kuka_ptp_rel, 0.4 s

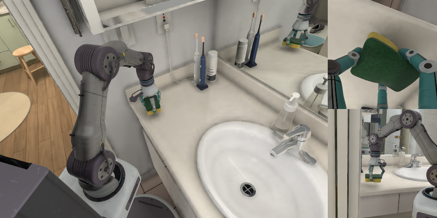R joints 7 29 98 52 -40, 429 -43 869, 0 0 -100, 84 55 0, 55, tips 0 -37 124, 29 16 125, -28 16 124. Torso joints 513. Camera -135 -347 1446, 66 29 -69, 29 -95 -12

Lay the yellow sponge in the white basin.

PTP_REL {A1 9.38, A2 -3.20, A3 2.23, A4 0.85, A5 2.12}
GRIP(39.4)
